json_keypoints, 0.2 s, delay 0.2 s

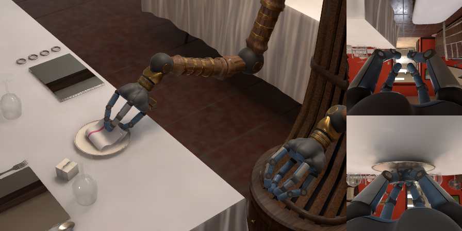R 830 -313 803, 79 0 -62, 44 71 56, 4, tips 0 -10 180, 12 -3 180, -1 13 180, -12 5 180. L 653 312 884, 87 1 -50, -36 70 -61, 30, tips 0 25 179, 25 0 178, 0 -25 179, -25 0 178. Camera 1600 1093 2076, -47 -64 -61, -80 60 -1
{"right": {"points": [735.2, -313.7, 876.6, 824.4, -321.8, 796.0, 834.8, -305.0, 809.3], "thumb": [0.0, -10.2, 180.0], "index": [11.5, -3.0, 180.3], "middle": [-0.7, 13.2, 180.2], "ring": [-11.9, 5.0, 179.6]}, "left": {"points": [549.1, 311.5, 943.8, 643.9, 330.1, 868.3, 661.9, 294.9, 898.9], "thumb": [0.0, 24.6, 178.7], "index": [25.1, 0.1, 178.2], "middle": [-0.2, -25.0, 178.7], "ring": [-25.1, -0.1, 178.4]}}

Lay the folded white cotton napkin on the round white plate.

{"right": {"points": [742.5, -313.2, 879.8, 832.9, -320.1, 800.4, 841.5, -305.9, 811.6], "thumb": [0.0, 15.2, 163.5], "index": [-23.0, 0.3, 154.6], "middle": [0.4, -21.7, 155.2], "ring": [22.1, -0.3, 154.7]}, "left": {"points": [549.0, 311.6, 943.7, 643.7, 330.3, 868.2, 661.9, 294.9, 898.9], "thumb": [0.0, 25.2, 178.7], "index": [25.3, 0.0, 178.2], "middle": [-0.2, -25.3, 178.5], "ring": [-24.8, -0.1, 178.3]}}
